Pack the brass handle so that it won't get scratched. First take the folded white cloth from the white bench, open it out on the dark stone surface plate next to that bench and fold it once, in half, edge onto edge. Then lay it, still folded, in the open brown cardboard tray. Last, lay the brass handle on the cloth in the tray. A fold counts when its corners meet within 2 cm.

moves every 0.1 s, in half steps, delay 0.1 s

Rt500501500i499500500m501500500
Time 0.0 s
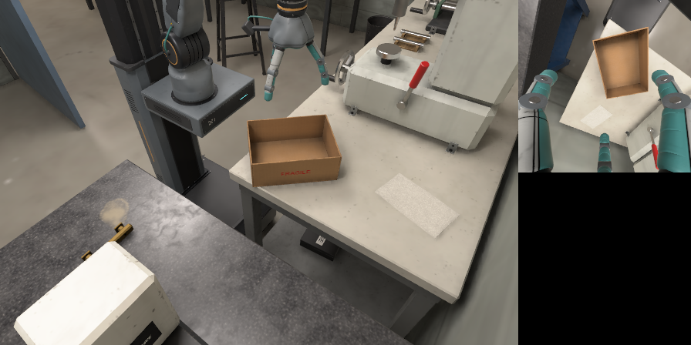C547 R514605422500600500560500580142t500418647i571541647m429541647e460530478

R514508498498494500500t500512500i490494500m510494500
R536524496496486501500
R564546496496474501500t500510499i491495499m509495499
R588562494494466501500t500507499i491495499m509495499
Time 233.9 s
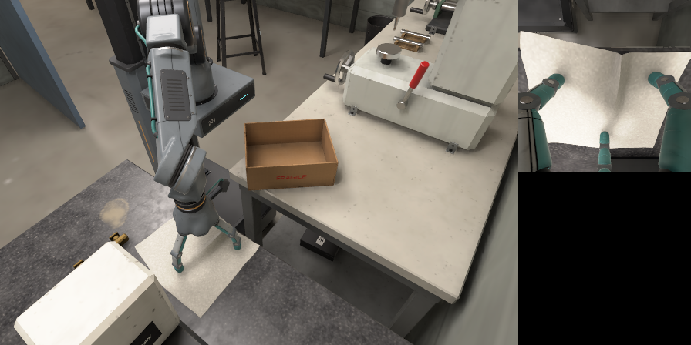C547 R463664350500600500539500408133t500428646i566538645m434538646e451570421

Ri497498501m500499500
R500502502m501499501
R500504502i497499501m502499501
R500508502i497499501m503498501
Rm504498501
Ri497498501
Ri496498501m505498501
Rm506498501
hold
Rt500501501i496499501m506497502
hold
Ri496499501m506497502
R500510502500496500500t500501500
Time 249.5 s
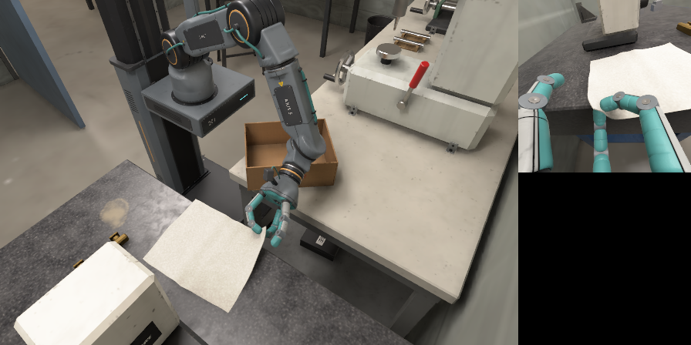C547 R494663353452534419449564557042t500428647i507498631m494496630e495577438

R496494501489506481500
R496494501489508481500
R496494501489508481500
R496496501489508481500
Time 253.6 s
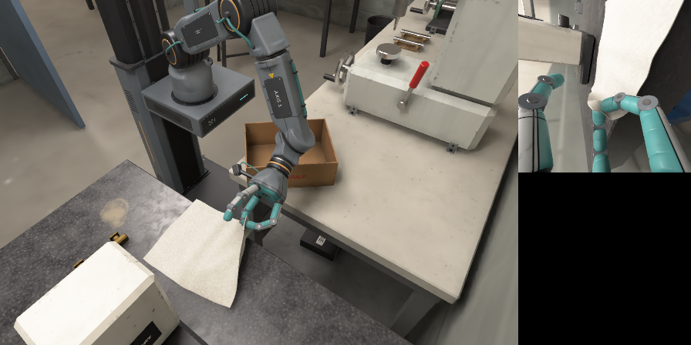C547 R487660356452534419545588510042t500428647i506500631m494495630e491571438

R491496507489508481500
R489496508489508481500m514501491
R491496507489508481500
R489498508489508481500
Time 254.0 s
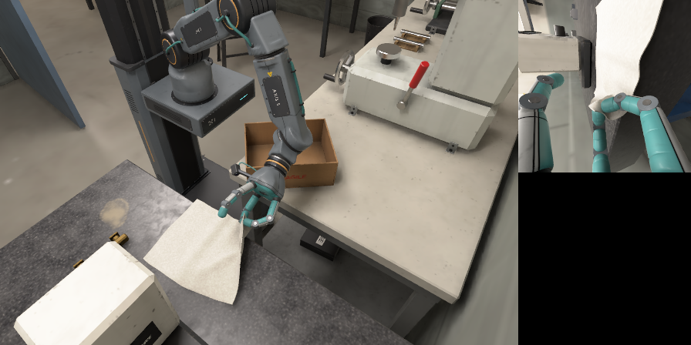C547 R486660357452534419555584503042t500428647i506500631m494494630e490570439

R491498507489508481500
R489498510489508481500
R491496509489508481500
R491496507489508481500
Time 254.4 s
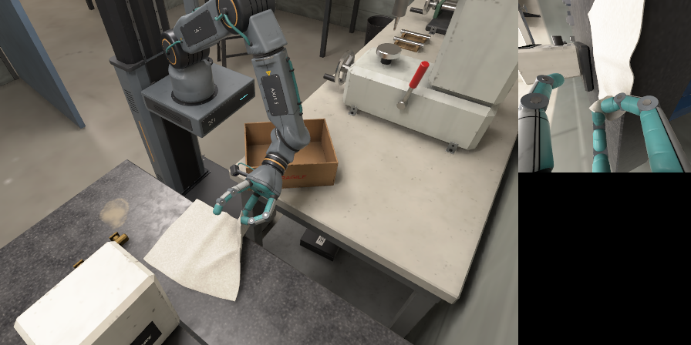C547 R484660358452534419563577495042t500428647i506500631m494494630e490570439

R491496507489506481500
R489498508489508483500
R489498510489508481500
R489498510489508481500
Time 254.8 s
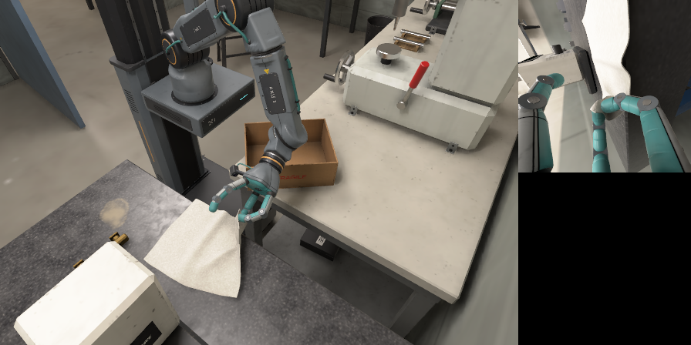C547 R483659359452534419570570488042t500428647i506500631m494494629e489569439

R487498510489508481500i489496492
R484498513489508481500
R482498515489508481500
R480498517489506483500
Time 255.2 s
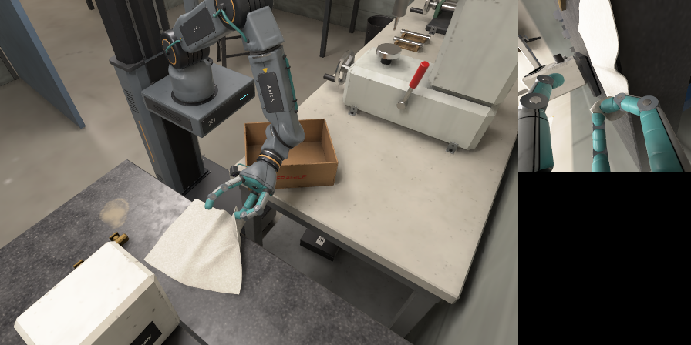C547 R481659361452534419577561480042t500428647i506500630m494493630e488568440

R480500517492506485500
R486500512m514502491
R491500507
hold
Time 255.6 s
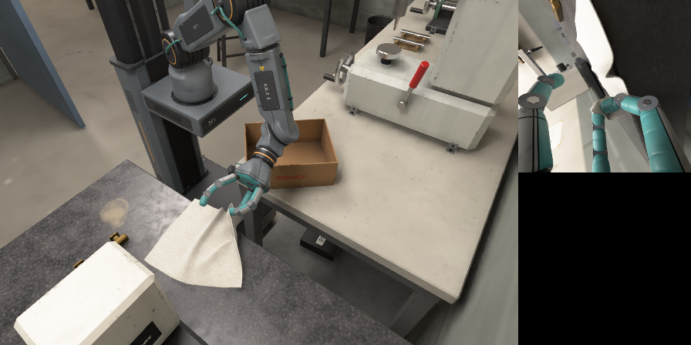C547 R478659364452534419581553474042t500428647i506500630m494493630e487566440

hold
hold
R500498500
R506500497503498508500
R511500492509494517500
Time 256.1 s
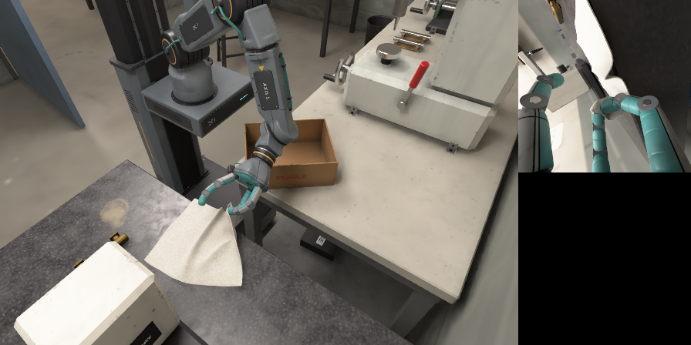C547 R478659364452534419581553474042t500428647i506500630m494493629e487566440

R518502487516490526500
R522502484519486531500
R523504482522484535500
R525504482522484539500
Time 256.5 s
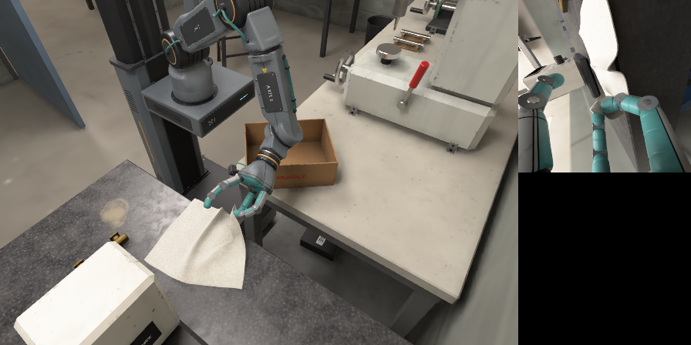C547 R481660362452534419574566484042t500428647i506500630m494493629e489568440

R523504482524484539500
R524504484524484539500
R520504485524482539500
R518502487522482539500
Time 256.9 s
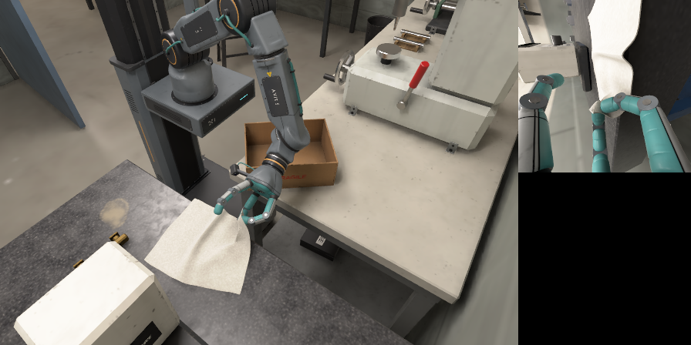C547 R485661359451534420558582500042t500428647i506500630m494493629e490570439

R517502489522484539500
R517502489522484539500
R515504490524484539500
R515504490524482539500
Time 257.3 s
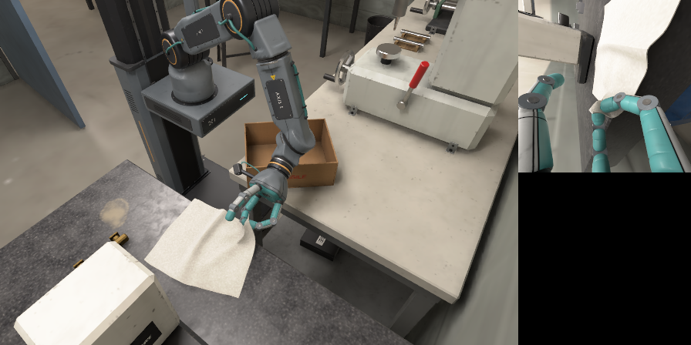C547 R488662357451534419538591516042t500428647i506499630m494493629e492573438

R515502490524482539500
R515502492522482539500
R515502490522484539500
R515504490522484539500
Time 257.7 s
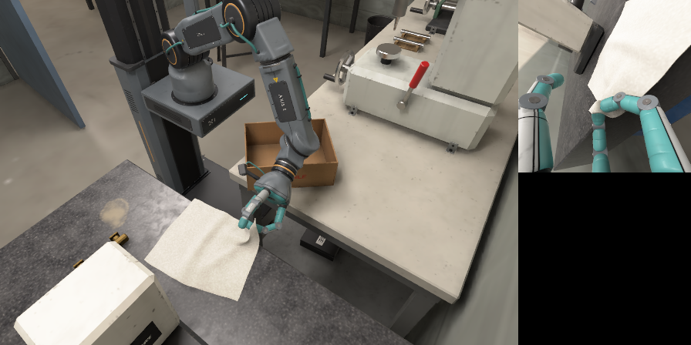C547 R491662355452534419514594531042t500428647i506499630m494494629e493574438

R515502490522484539500i488498492
R515502492522484539500
R513502494524484539500
R509504494524484539500
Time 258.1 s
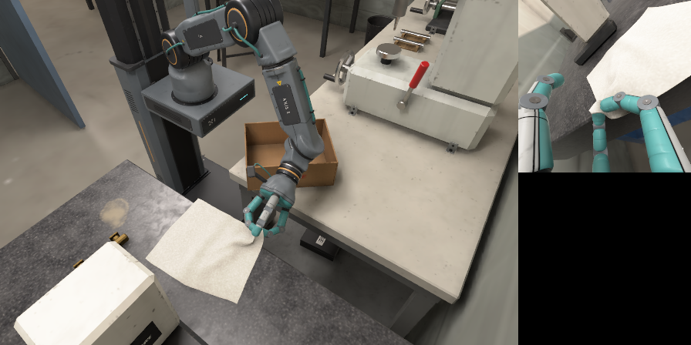C547 R493663353451534419490590543042t500428647i507499630m494494629e494576437

R508504497524482539500
R506504497522482539500m514501491
R506504497522482539500
R506504497522484539500
